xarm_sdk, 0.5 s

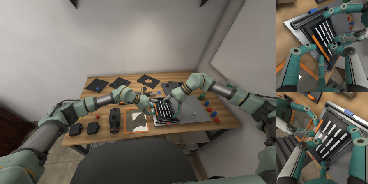R 475 -220 842, -2 59 -80, 1 -80 -59, 102, tips 0 -8 146, 71 39 146, -73 49 141. L 474 -154 823, 1 -76 -65, 0 -65 76, 36, tips 0 26 147, 22 -14 147, -22 -15 147. Base. Head -6 46. Camera 106 -8 1367, 69 -7 -72, -10 -100 0
right.set_servo_cartesian([474.6, -220.1, 841.9, -143.5, 0.6, 1.1])
right.set_gripper_position(610)
right.move_thumb(0.0, -8.2, 146.4)
right.move_index(70.7, 39.0, 146.3)
right.move_middle(-73.3, 48.7, 140.7)
left.set_servo_cartesian([473.6, -154.1, 823.2, 130.6, -0.1, 0.3])
left.set_gripper_position(218)
left.move_thumb(0.0, 25.9, 146.8)
left.move_index(22.5, -13.8, 146.8)
left.move_middle(-21.5, -15.3, 146.7)
base.move(0.0, 0.0, 0.0)
head.move(-5.7, 45.8)

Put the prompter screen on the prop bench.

right.set_servo_cartesian([471.6, -228.5, 836.6, -141.9, -0.1, 0.2])
right.set_gripper_position(578)
right.move_index(67.8, 40.0, 146.6)
right.move_middle(-68.3, 44.3, 144.0)
left.set_servo_cartesian([472.2, -158.5, 833.5, 126.0, 0.2, 0.3])
left.set_gripper_position(209)
left.move_thumb(0.0, 26.0, 146.8)
left.move_index(21.8, -10.3, 146.4)
left.move_middle(-24.5, -8.3, 146.7)
head.move(-5.7, 45.6)
